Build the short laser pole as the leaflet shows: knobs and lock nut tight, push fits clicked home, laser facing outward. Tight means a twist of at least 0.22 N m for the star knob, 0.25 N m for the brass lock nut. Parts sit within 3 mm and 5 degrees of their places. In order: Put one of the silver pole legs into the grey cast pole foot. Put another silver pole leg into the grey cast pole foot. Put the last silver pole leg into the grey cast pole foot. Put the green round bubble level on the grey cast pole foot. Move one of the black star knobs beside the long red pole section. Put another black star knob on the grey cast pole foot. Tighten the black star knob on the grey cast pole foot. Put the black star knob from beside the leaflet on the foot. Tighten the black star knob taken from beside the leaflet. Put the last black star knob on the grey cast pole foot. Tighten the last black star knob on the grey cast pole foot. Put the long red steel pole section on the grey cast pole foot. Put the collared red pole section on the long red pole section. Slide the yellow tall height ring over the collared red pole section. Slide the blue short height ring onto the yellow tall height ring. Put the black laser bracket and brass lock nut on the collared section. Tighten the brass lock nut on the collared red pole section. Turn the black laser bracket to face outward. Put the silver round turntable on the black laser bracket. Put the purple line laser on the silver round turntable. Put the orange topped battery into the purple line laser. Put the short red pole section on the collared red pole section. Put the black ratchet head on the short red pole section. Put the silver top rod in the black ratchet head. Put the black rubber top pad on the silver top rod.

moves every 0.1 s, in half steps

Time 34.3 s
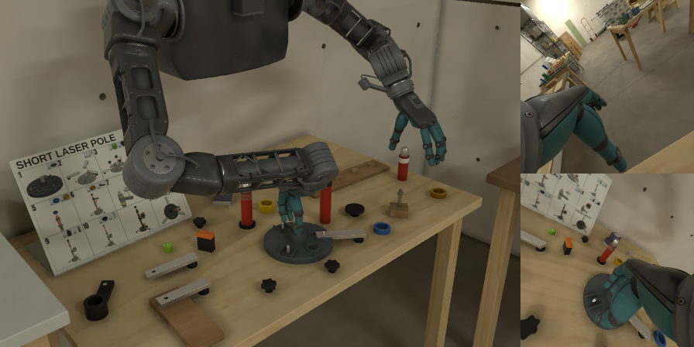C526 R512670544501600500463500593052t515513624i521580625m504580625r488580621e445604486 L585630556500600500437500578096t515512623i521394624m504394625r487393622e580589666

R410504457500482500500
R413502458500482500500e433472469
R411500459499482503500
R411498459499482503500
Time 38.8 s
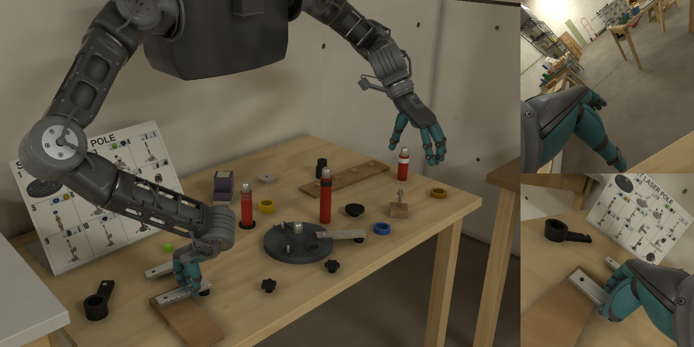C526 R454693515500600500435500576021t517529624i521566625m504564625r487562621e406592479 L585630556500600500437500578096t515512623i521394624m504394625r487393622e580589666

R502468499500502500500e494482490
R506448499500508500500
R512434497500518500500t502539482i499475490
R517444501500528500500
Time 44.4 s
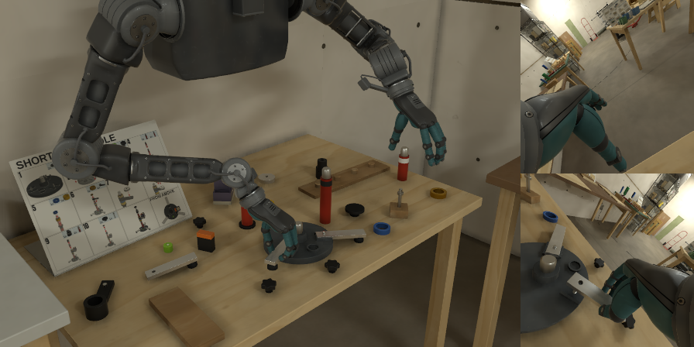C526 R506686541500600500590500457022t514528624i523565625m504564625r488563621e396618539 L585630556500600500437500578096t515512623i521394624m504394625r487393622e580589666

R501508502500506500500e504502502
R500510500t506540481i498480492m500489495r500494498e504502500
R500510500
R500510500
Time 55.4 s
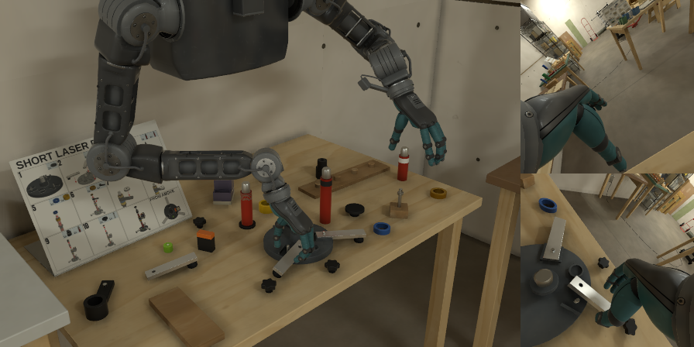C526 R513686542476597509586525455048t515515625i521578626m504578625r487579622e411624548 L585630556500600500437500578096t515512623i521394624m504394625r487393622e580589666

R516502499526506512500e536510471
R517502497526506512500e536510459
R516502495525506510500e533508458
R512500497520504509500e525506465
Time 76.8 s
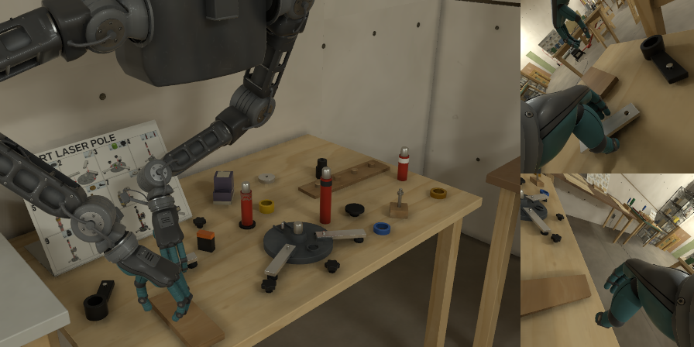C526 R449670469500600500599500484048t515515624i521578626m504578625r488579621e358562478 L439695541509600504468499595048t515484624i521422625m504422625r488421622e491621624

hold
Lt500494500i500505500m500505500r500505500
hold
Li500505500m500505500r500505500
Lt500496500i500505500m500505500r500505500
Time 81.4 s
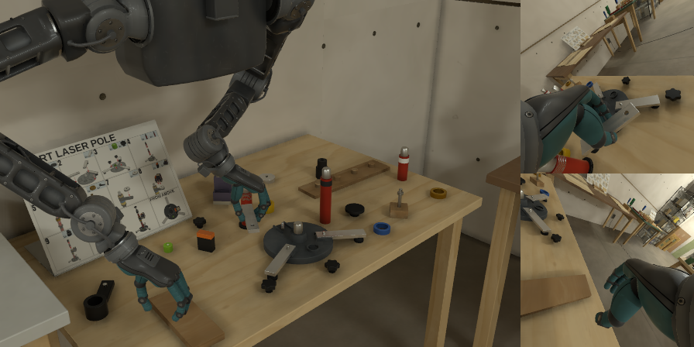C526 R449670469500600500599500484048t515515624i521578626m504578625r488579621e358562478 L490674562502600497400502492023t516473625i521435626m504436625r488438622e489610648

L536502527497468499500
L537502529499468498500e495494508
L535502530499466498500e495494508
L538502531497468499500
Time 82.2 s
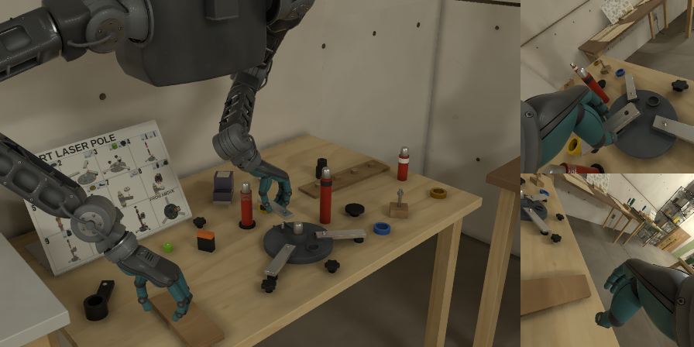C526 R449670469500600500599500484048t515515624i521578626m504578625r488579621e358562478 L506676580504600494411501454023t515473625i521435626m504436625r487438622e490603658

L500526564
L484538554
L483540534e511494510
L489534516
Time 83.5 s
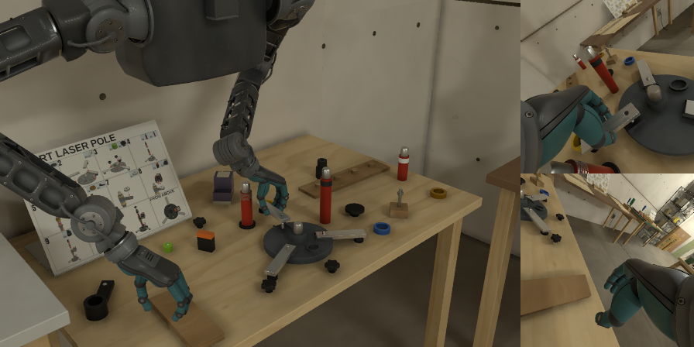C526 R449670469500600500599500484048t515515624i521578626m504578625r488579621e358562478 L504686592504600496412501453023t515473624i521435626m504435625r487437622e493600663

L499504498507494503500
L500504500507496503500
L502504499504498502500
L501506502
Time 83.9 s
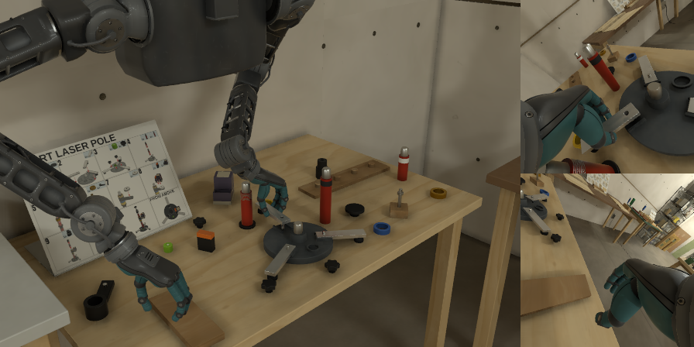C526 R449670469500600500599500484048t515515624i521578626m504578625r488579621e358562478 L504687592502600499413501451023t515473624i521435626m504435625r487437622e491601661

L501506502
L500506500t501480494r501505498
L500508500
L500508500
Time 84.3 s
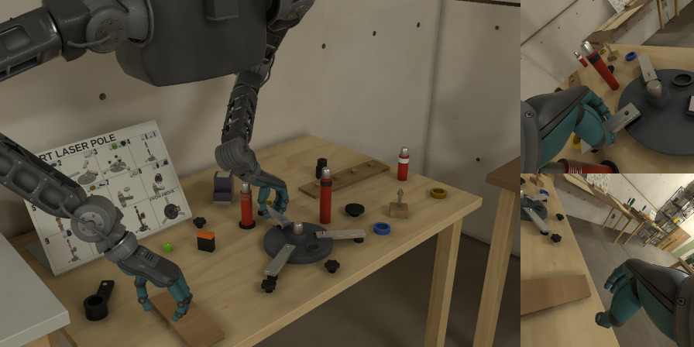C526 R449670469500600500599500484048t515515624i521578626m504578625r488579621e358562478 L504689592502600500413501451023t515473624i521435626m504436625r488437622e491601661

hold
hold
Lr500503499
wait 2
L500500500
L500502500
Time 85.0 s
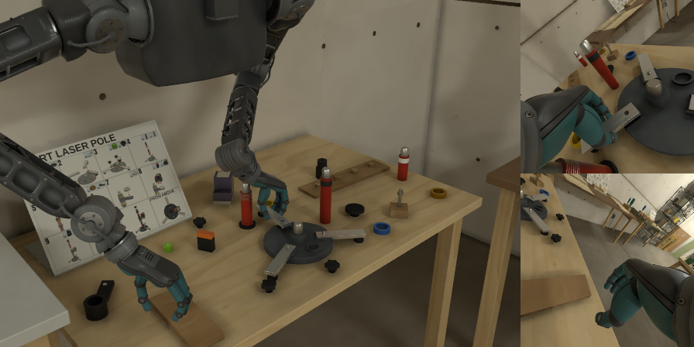C526 R449670469500600500599500484048t515515624i521578626m504578625r488579621e358562478 L504689592502600500413501451023t515473624i521435626m505436625r488437622e491601661

L500506500
L498508501
L500510500
L500508500
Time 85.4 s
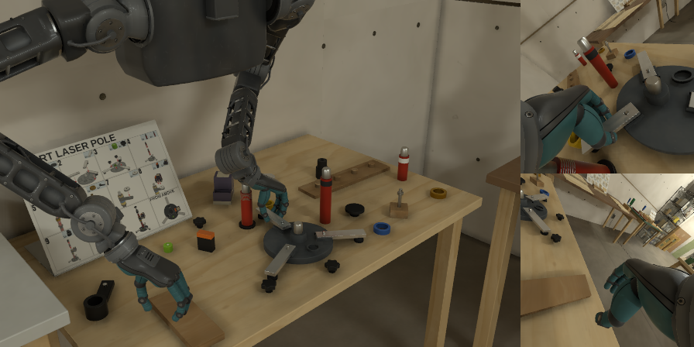C526 R449670469500600500599500484048t515515624i521578626m504578625r488579621e358562478 L504692592502600500413501451023t516473624i521435626m505436625r488437622e491602660

L501508502
L501508502
L500508500
L500506500
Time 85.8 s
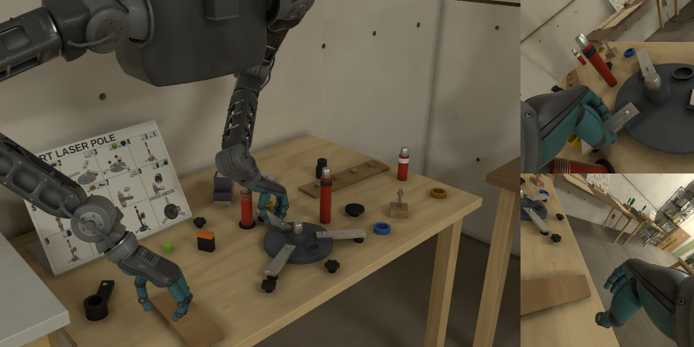C526 R449670469500600500599500484048t515515624i521578626m504578625r488579621e358562478 L504693593501600500413501451023t516473624i521435626m505435625r488437622e491603660

hold
L500498500
hold
hold
L500500500
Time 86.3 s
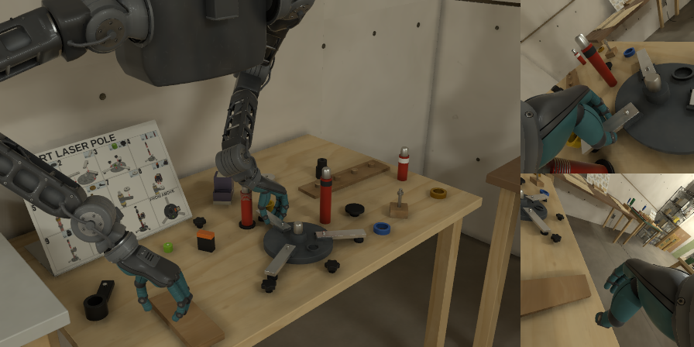C526 R449670469500600500599500484048t515515624i521578626m504578625r488579621e358562478 L504693593501600500413501451023t516473624i521435626m505435625r488437622e491603660

hold
hold
Lt500487497i499508498m500503499r500502499
L501500502t500498500i500501500m500501500r500501500
Lt500502500i500498500m500498500r500498500
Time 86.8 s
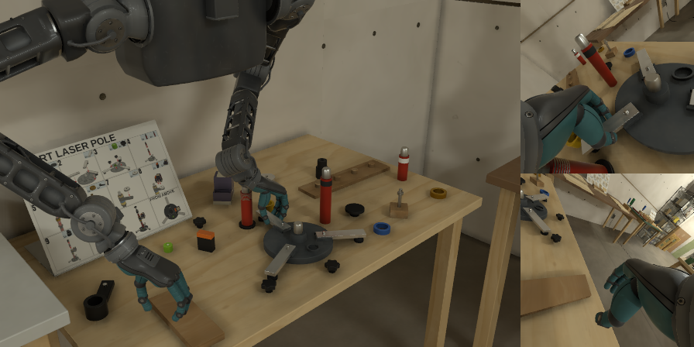C526 R449670469500600500599500484048t515515624i521578626m504578625r488579621e358562478 L504693593501600500413501451024t515474625i521434626m504435625r487437622e491603660

Lt500503500i500496500m500496500r500496500
Lt500507500i500492500m500492500r500494500
Lt500508500i500492500m500491500r500489500
Lt500505500
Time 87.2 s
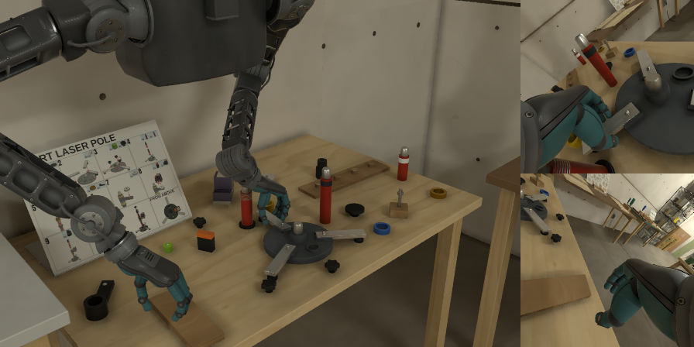C526 R449670469500600500599500484048t515515624i521578626m504578625r488579621e358562478 L504693593501600500413501451038t515481625i521427626m504428625r487430622e491602660

hold
hold
Lt500499500
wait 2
L501476494
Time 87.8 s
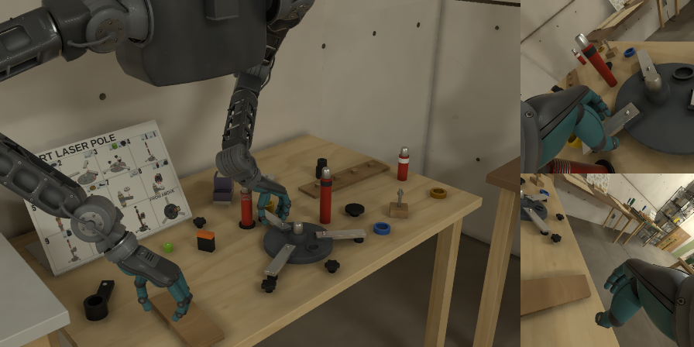C526 R449670469500600500599500484048t515515624i521578626m504578625r488579621e358562478 L504693593501600500413501451042t515482625i521425626m504425625r487424622e491602660

L503452489500502500500
L502430477501508502500
L503420463501514502500
L504424446500522500500e508508495
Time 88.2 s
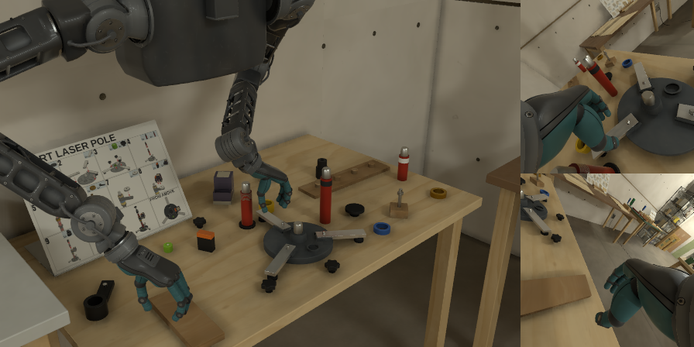C526 R449670469500600500599500484048t515515624i521578626m504578625r488579621e358562478 L505679588500600500410500456042t515482625i521424626m504425625r487424622e491600662

L500438436500528500500e515520486
L492458446500534500500e519520488
L484476463500536500500
L477486474500536500500
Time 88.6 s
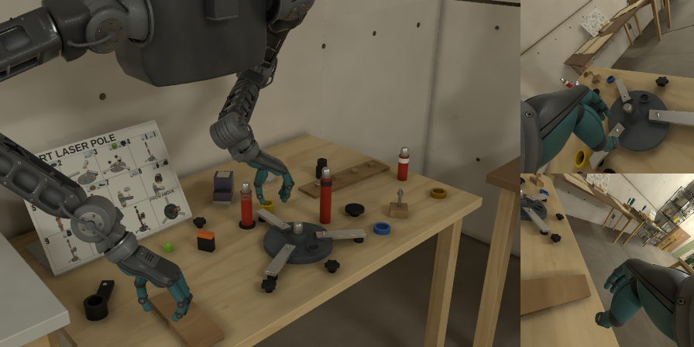C526 R449670469500600500599500484048t515515624i521578626m504578625r488579621e358562478 L503669576500600500402500478042t515482625i521424626m504425625r487424622e494604659

L475492478500536500500
L473494479498536501500
L474494481498536501500
L474492481500536500500
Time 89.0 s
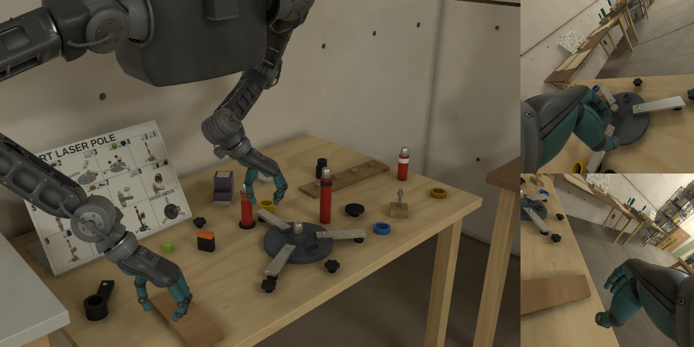C526 R449670469500600500599500484048t515515624i521578626m504578625r488579621e358562478 L497667572500600500400500506042t515482625i521424626m504425625r487424622e499605660

L474492481500536500500
L474494481500536500500
L472494482500536500500e527508495
L473494479500536500500
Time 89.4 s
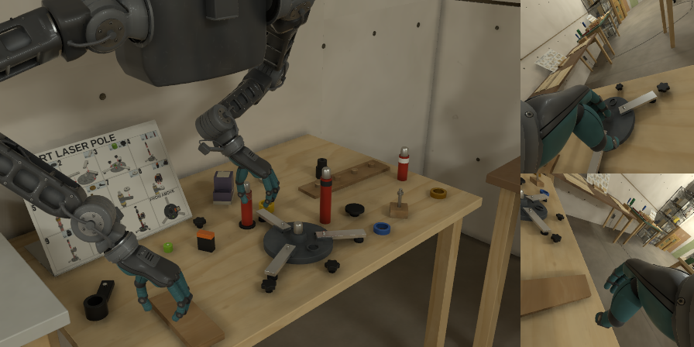C526 R449670469500600500599500484048t515515624i521578626m504578625r488579621e358562478 L491666568501600500406501533042t515482625i521424626m504425625r487424622e504606660

L475494478498536501500
L475494478498536501500
L473492479500536500500
L473492479500536500500
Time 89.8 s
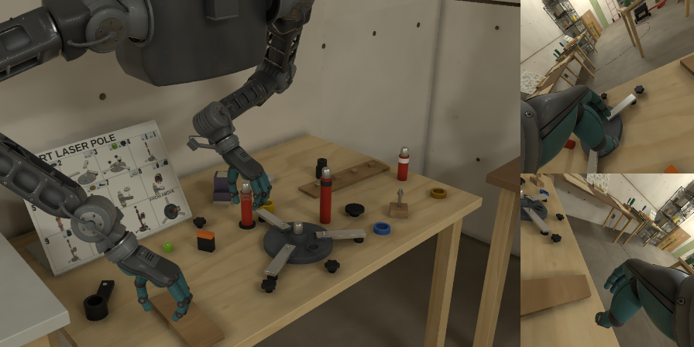C526 R449670469500600500599500484048t515515624i521578626m504578625r488579621e358562478 L486664563501600500418501557042t515482625i521424626m504425625r487424622e508608658

L471492480500536500500
L470494486500536500500
L469498491501534502500
L466502498501534502500
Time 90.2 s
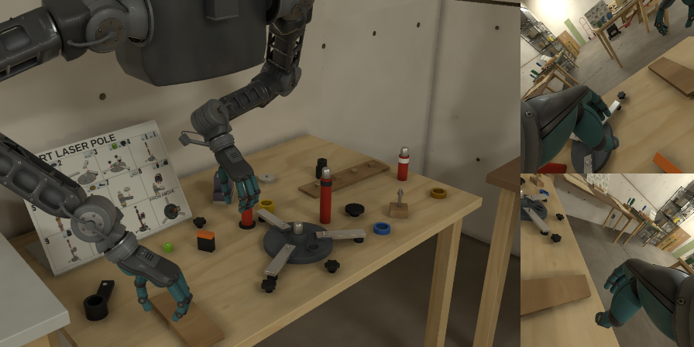C526 R449670469500600500599500484048t515515624i521578626m504578625r488579621e358562478 L479663560501600500436500577042t515482625i521424626m504425625r487424622e512610657

L464504499498536501500e527506495
L462506503498536501500e529506494
L461506505500536500500
L461506505501536502500
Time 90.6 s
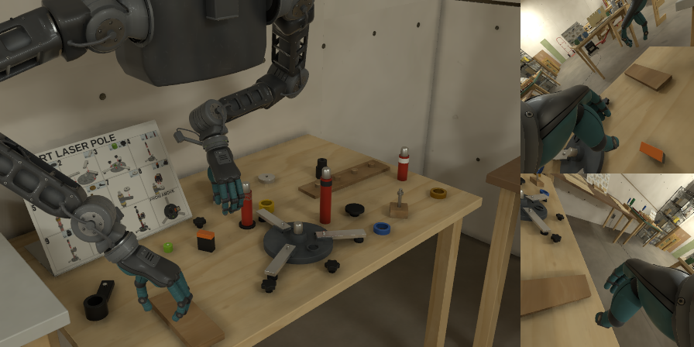C526 R449670469500600500599500484048t515515624i521578626m504578625r488579621e358562478 L471664560501600500460501592042t515482625i521424626m504425625r487424622e517611656

L463506504500536500500
L463506504500536500500
L460506504501536502500
L461506505500536500500
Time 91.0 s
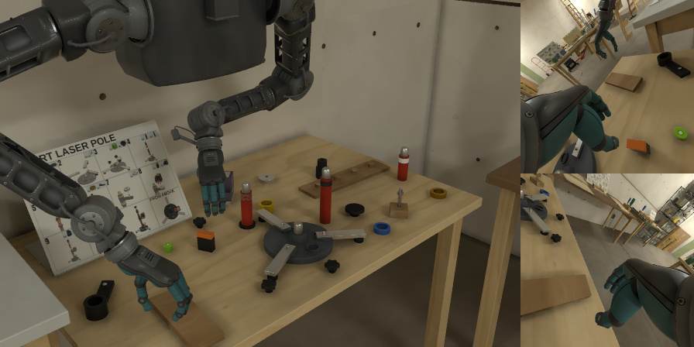C526 R449670469500600500599500484048t515515624i521578626m504578625r488579621e358562478 L462666561501600500486500599042t515482625i521424626m504425625r487424622e520612653

L463506504500536500500
L461506505501536502500
L461506505501536502500e518514477
L461506505500536500500
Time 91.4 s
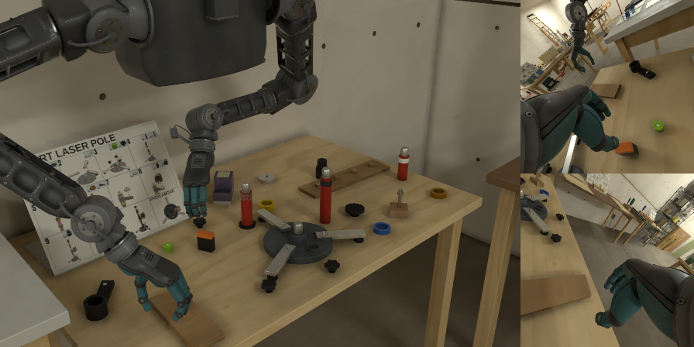C526 R449670469500600500599500484048t515515624i521578626m504578625r488579621e358562478 L454667562501600500514500599042t515482625i521424626m504425625r487424622e523614650

L460506504500536500500
L458506505501536502500
L460506504501536502500
L463506504500536500500
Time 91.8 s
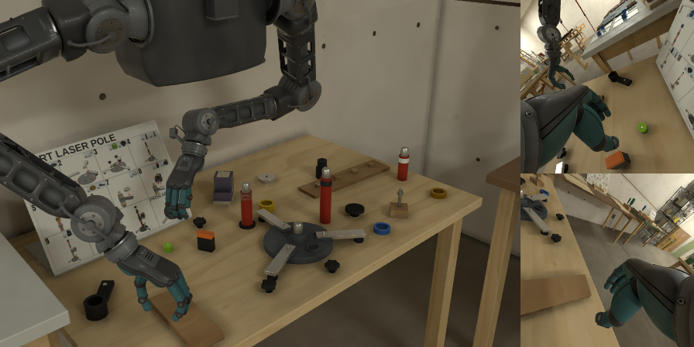C526 R449670469500600500599500484048t515515624i521578626m504578625r488579621e358562478 L445668563501600500540500591042t515482625i521424626m504425625r487424622e525618643

L461506505500536500500
L459506507501536502500
L461506505501534502500
L470504505500528500500
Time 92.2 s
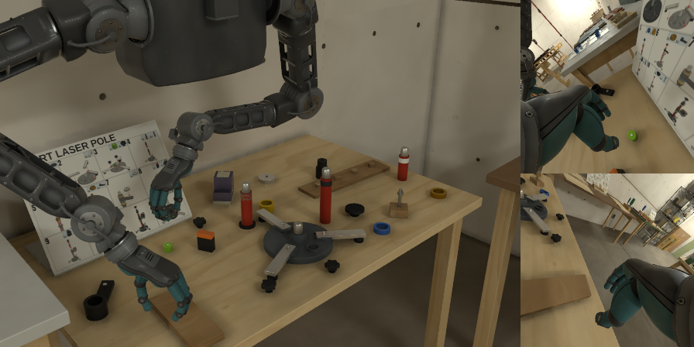C526 R449670469500600500599500484048t515515624i521578626m504578625r488579621e358562478 L436670564501600500563500577042t515482625i521424626m504425625r487424622e525621636

L479504504500518500500
L489502502501508502500
hold
hold
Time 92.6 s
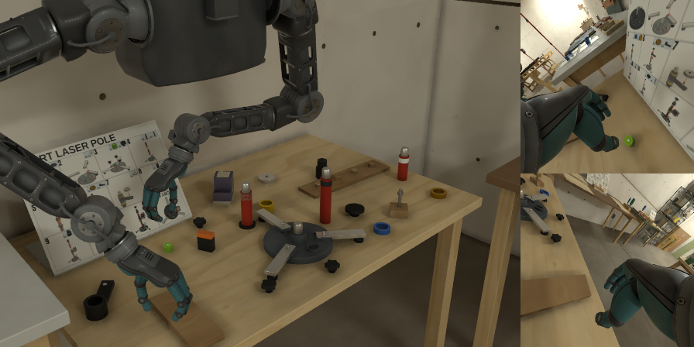C526 R449670469500600500599500484048t515515624i521578626m504578625r488579621e358562478 L433670565500600500570500572042t515482625i521424626m504425625r487424622e525622633

L500500500500500500500
Lt499503500i499496500m500504498r500501500
Lt499513501i497486501m500517488r501514494
Lt500523500i496477500m501530468r501530477
Lt500526498i495476498m502525459r502531458
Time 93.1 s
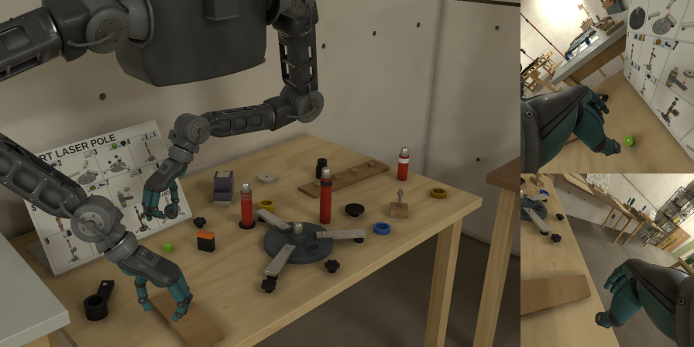C526 R449670469500600500599500484048t515515624i521578626m504578625r488579621e358562478 L433670565500600500570500572052t515494626i518410627m505444610r486441613e525622633

Li497485497m502513468r504518456
Lt500509498m501502482r502506474
Lm500500492r500501487
Lr500500494
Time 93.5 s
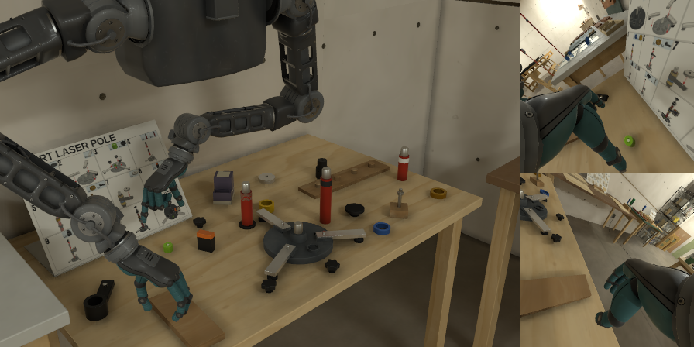C526 R449670469500600500599500484048t515515624i521578626m504578625r488579621e358562478 L433670565500600500570500572071t515512623i516395624m506456576r491460570e525622633

L500502500t500495501i499505501
L500512500t500489501i499511501
L502522499t500486501i500513501e506502491
L502534499t500487500i500513500
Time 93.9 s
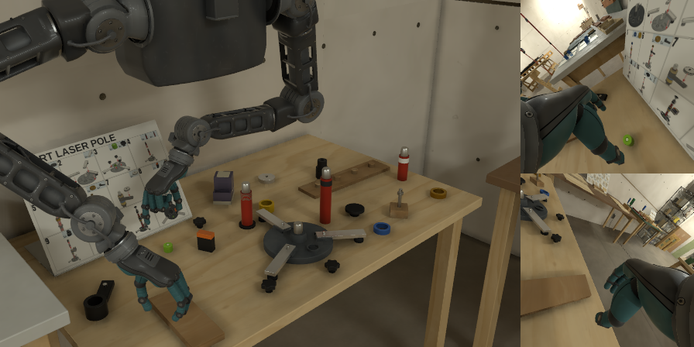C526 R449670469500600500599500484048t515515624i521578626m504578625r488579621e358562478 L433673565500600500570500572055t515501624i515406625m506456575r490460566e526622632

L500540500t500488500i500513500
L499544503t500487500i500512500
L502546503t500497500i500502500
L503548501t500493500i500506500m500500498r500500499
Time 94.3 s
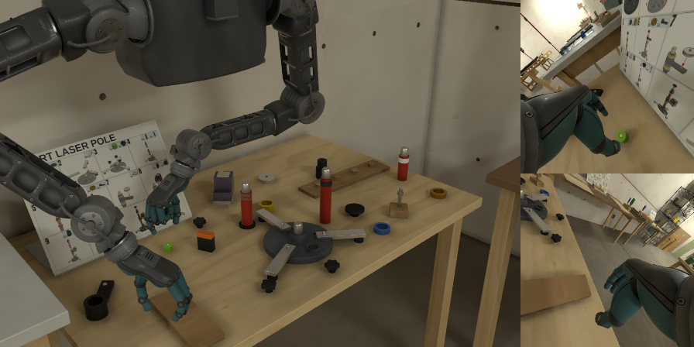C526 R449670469500600500599500484048t515515624i521578626m504578625r488579621e358562478 L433682565500600500570500572035t515488624i515419625m506456575r490460566e526622631

L504548500t500498500m500500499r499500500
L502546499t500497500
L500544500500502500500t500497500i500502500m500500501r500500501
L500534500t500496500i500504500
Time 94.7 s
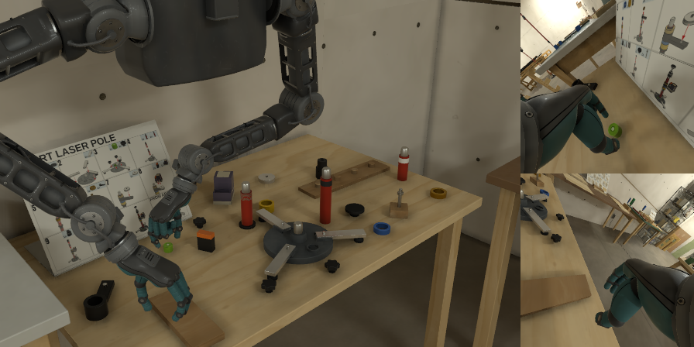C526 R449670469500600500599500484048t515515624i521578626m504578625r488579621e358562478 L434692565501600500570500571029t515485625i515424625m506456574r490460566e525623630

L501524502t500489498i501512498m500500498r500500498
Lt500497500i500504500m500500499r500500499
L498504501t500502500i500496500m500500501r500500501
Lr500500501
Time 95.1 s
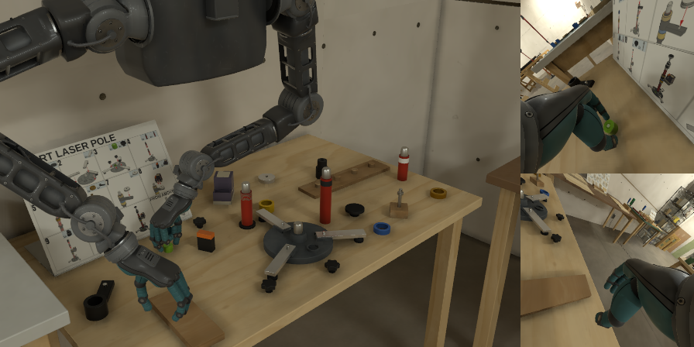C526 R449670469500600500599500484048t515515624i521578626m504578625r488579621e358562478 L434696565501600500570500571022t515479624i515429625m506457573r490460565e525623629

Lm500500501
L500498500t500495500i500504500
Li500504500
Lt500495500
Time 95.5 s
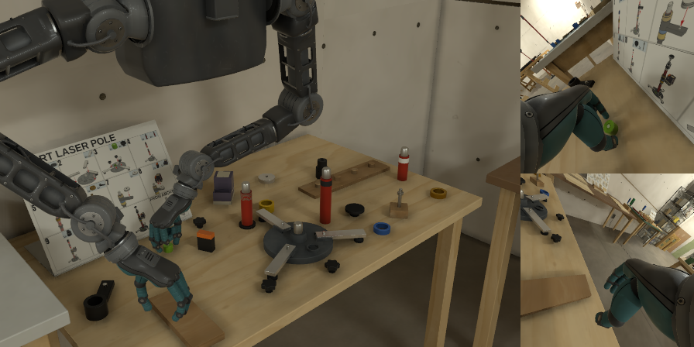C526 R449670469500600500599500484048t515515624i521578626m504578625r488579621e358562478 L434696565500600500570500571021t515478624i515428625m506457574r490460566e525623629

Lt500496500i500503500
Lt500496500i500503500
Li500504500
Lt500496500i500503500
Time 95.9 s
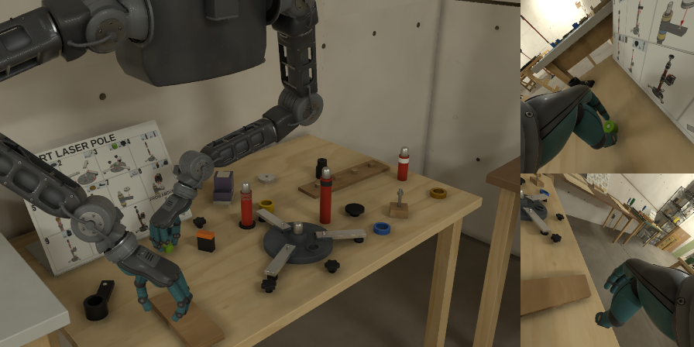C526 R449670469500600500599500484048t515515624i521578626m504578625r488579621e358562478 L434696565501600500570500571015t515474624i516431625m506457574r490460566e525623629

Lt500496500i500504500
Lt500496500
Lt500496500i500504500
Lt500497499i500503499
Lt501492498i501508498m500500497r500500498
Lt501487496i502513496r500500497
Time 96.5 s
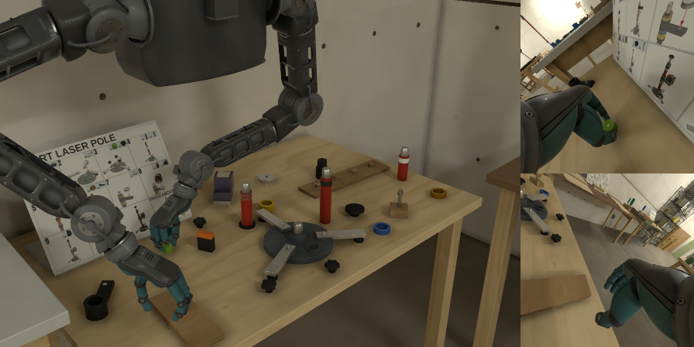C526 R449670469500600500599500484048t515515624i521578626m504578625r488579621e358562478 L434696565501600500570500571010t515470624i516434625m506457574r490460565e525623629

Lm500500497r500500497
Lt501486496i502513496m500500497r500500497
Lm500500497r500500497
Lt501487496m500500497r500500497
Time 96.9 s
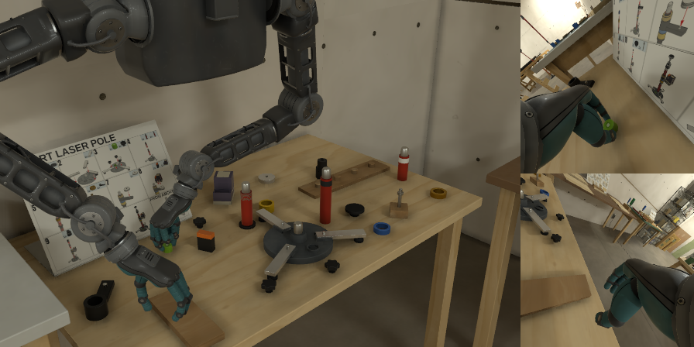C526 R449670469500600500599500484048t515515624i521578626m504578625r488579621e358562478 L434696565501600500570500571009t515469624i516435625m506456569r490460561e525623629

Lm500500497r500499497
hold
Lm500500497r500499497
hold
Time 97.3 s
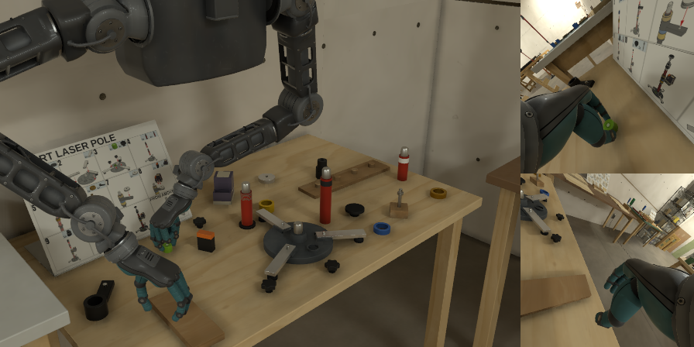C526 R449670469500600500599500484048t515515624i521578626m504578625r488579621e358562478 L434696565501600500570500571008t515469624i516435625m506456566r490458558e525623629

L500496500
L500480500i501513496m500499498r500499499
L503460501
L510438501e519494507
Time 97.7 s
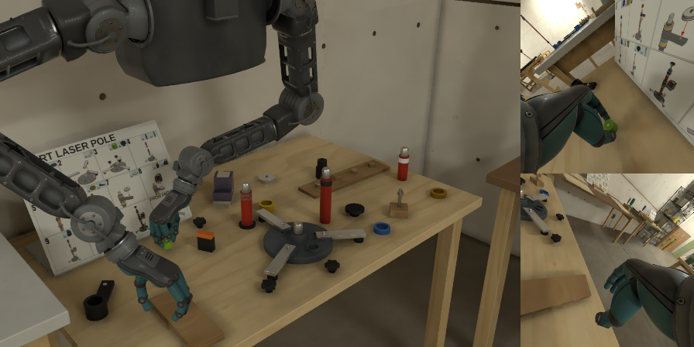C526 R449670469500600500599500484048t515515624i521578626m504578625r488579621e358562478 L434691565500600500570500571009t515469624i516435625m506456563r490457556e525623630

L521426499500498500500e527492509
L546436490500496500500
L572456483500496500500
L585474478500494500500
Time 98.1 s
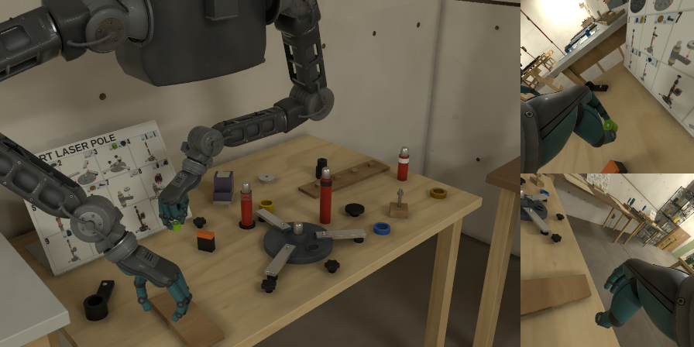C526 R448670469500600500599500484048t515515624i521578626m504578625r488579621e358562478 L443678563500600500569500573009t515469624i515435625m506455563r490457556e535620633

L587482477500494500500
L586486475500494500500
L585488473500494500500
L584486476500494500500
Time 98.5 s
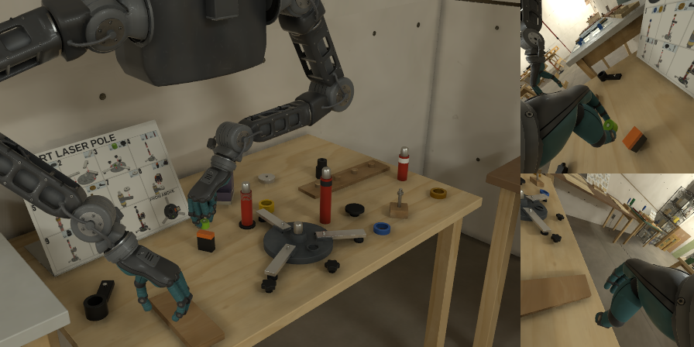C526 R449670469500600500599500484048t515515624i521578626m504578625r488579621e358562478 L462674558500600500565501576009t515469624i515435625m506455563r490457556e548615634

L584486480502494499500
L587488484502494499500
L589490484500494500500
L590496489500494500500
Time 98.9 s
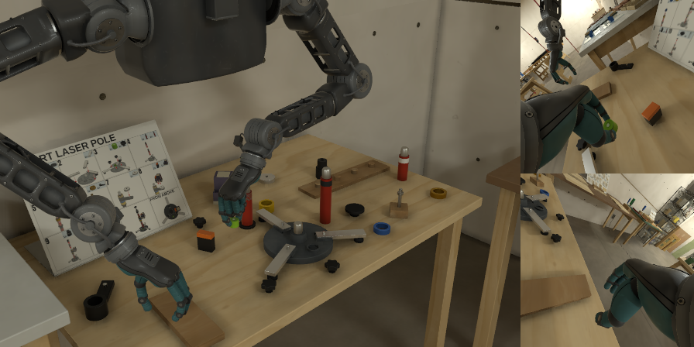C526 R449670469500600500599500484048t515515624i521578626m504578625r488579621e358562478 L481671554500600500562500579009t515469624i515435625m506455563r490457556e561607635

L589504496500496500500
L591508502500496500500
L591510507e551440513
L592514508500496500500e547440511
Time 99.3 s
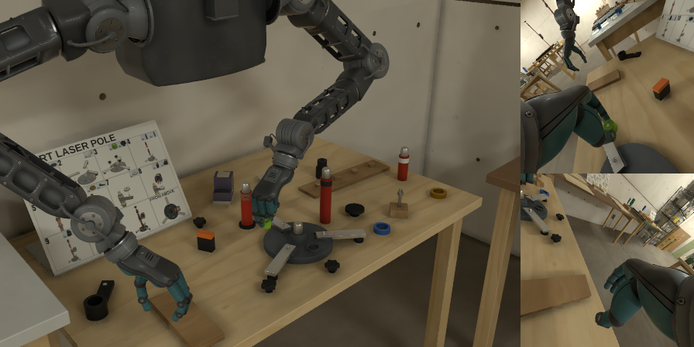C526 R449670469500600500599500484048t515515624i521578626m504578625r488579621e358562478 L501673555500600500560500580009t515469624i515435625m506455563r490457556e572595638

L592516508
L591518509500498500500
L587520507500496500500
L574538506
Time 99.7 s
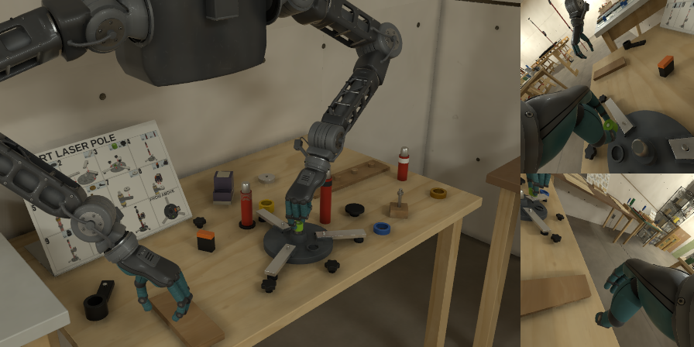C526 R449670469500600500599500484048t515515624i521578626m504578625r488579621e358562478 L521676556500600500558500582009t515469624i515435625m506455563r490457556e580584641

L559554503
L533554500
L512542500
L500524500
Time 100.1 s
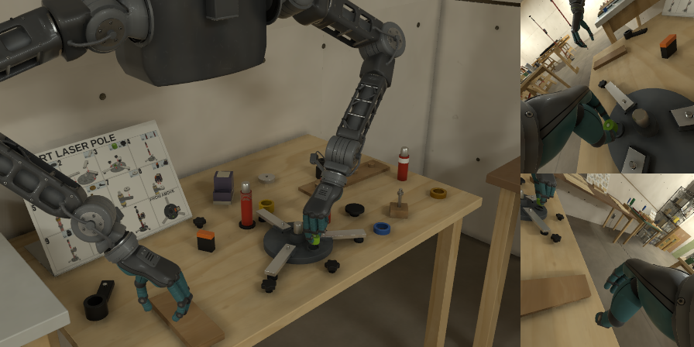C526 R449670469500600500599500484048t515515624i521578626m504578625r488579621e358562478 L529687557500600500557500582009t515469624i515435625m506455563r490457556e580585638

hold
hold
hold
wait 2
L498502501501498497500
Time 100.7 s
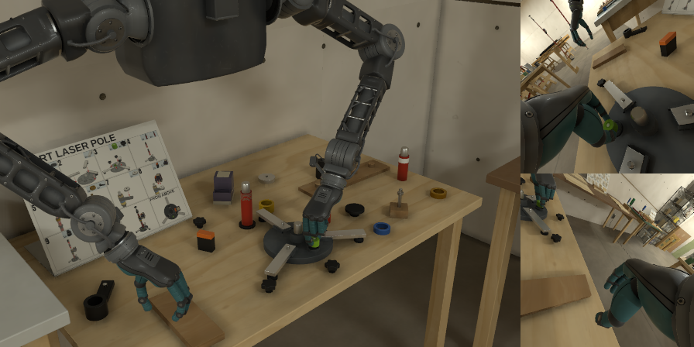C526 R449670469500600500599500484048t515515624i521578626m504578625r488579621e358562478 L529688557500600500557500582009t515469624i515435625m506455563r490457556e580585638

L497504499501500494500
L494504499503500493500
L496504500503500493500
L497506502501500494500
